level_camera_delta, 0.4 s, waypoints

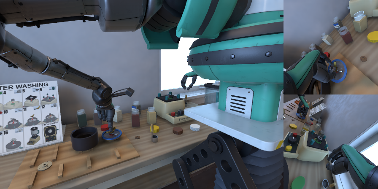R 305 193 942, -26 96 2, -96 -26 6, 10, tips 15 35 124, 21 59 125, 4 60 125, -12 60 122, -27 62 109. L -146 281 569, 0 100 -1, 18 -1 -98, 15, tips 15 -26 125, 15 -68 125, 7 -43 74, -10 -40 66, -22 -39 60. Base. Camera 343, -1 24 97, 100 3 0

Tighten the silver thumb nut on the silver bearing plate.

R500500500500500500501t500500500i500500500m500500500r500500500l500500500 L500500500500451500500t500500500i500500500m500500500r500500500l500500499 B500500500
